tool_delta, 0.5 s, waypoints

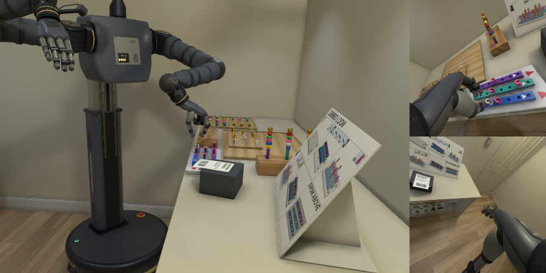R -396 59 881, 0 100 0, 59 0 -81, 96, tips 15 -30 113, 21 123 113, 4 124 114, -13 124 110, -29 118 91. L -16 303 1160, 3 100 3, -97 4 -25, 18, tips 15 -30 124, 23 -64 125, 7 -64 125, -10 -40 66, -21 -39 60. Base. Camera 410, 1 26 97, 100 -4 0

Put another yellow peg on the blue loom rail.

R500500500t500500500i500500500m500499500r500500500l500501499 L373361519497501478505t500503500i500498500m500498500r500500500l500500500 B500500500
